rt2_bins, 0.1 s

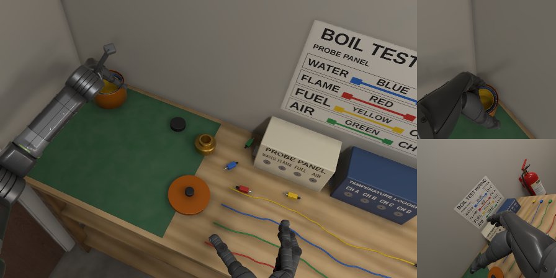R 414 59 358, 43 89 -18, 90 -44 -3, 96, tips 15 -12 123, 21 106 124, 4 106 125, -13 107 122, -28 104 102. L 492 715 119, 61 9 -78, 14 -99 -1, 64, tips 15 7 124, 15 -98 126, 6 -44 67, -10 -42 57, -22 -40 52. Base. Camera 218 -16 887, 40 40 -82, 78 -62 7

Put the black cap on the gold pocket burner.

0 128 128 128 128 128 128 0 128 128 128 128 128 128 128 128 128 128 128 128 128 128 128 133 119 129 128 136 116 68 128 128 128 128 127 128 128 128 129 128 128 129 129 129 129 128 128 128
